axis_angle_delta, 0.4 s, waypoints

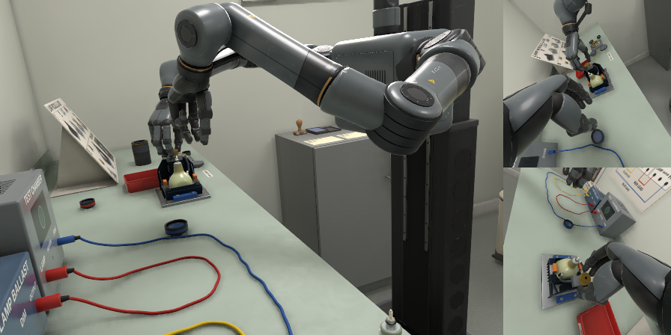R 584 -224 118, -1 -1 -100, 69 72 -1, 32, tips 17 22 123, 26 71 124, 6 71 124, -13 41 67. L 582 37 188, 0 0 -100, -17 99 0, 30, tips 17 -24 123, 26 -70 125, 6 -71 125, -13 -40 67. Base. Camera 794 788 322, -38 -89 -26, -90 42 -10

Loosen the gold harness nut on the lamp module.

right position: 0.0 0.1 0.0; rotation: 0.01 -0.01 -1.00 40.3; gripper: 3.2; thumb: 0.0 0.0 0.0; index: 0.0 -0.1 0.0; middle: 0.0 -0.1 0.0; ring: 0.0 0.0 -0.1
left position: 0.0 0.0 0.0; rotation: 0.58 -0.81 0.06 0.1; gripper: 3.1; thumb: 0.1 0.1 0.0; index: 0.0 0.0 0.0; ring: 0.0 0.0 0.0
